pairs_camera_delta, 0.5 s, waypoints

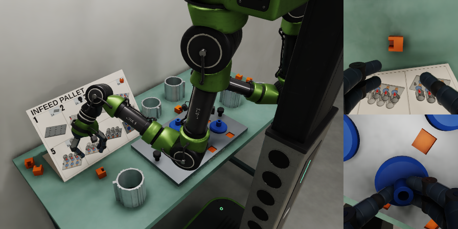R 123 69 1166, 0 77 64, 15 -63 76, 12, tips 0 -15 144, 12 15 146, -12 14 146. L -298 134 1023, 0 79 62, -85 32 -42, 49, tips 0 33 145, 12 -33 146, -12 -33 146. Base. Camera 864, 0 -78 -62

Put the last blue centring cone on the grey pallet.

R: position x=+1 y=+23 z=+16 rotation rx=+1.2 ry=+0.1 rz=-0.1 grip=-12 thumb thumb_x=+0 thumb_y=+11 thumb_z=-4 index index_x=+0 index_y=-11 index_z=-4 middle middle_x=+0 middle_y=-10 middle_z=-4 | L: position x=+0 y=+0 z=+0 grip=-1 thumb thumb_x=+0 thumb_y=-1 thumb_z=+0 index index_x=+0 index_y=-1 index_z=+0 middle middle_x=+0 middle_y=+0 middle_z=+0 | base forward=+0 left=+0 turn_left=+0.0
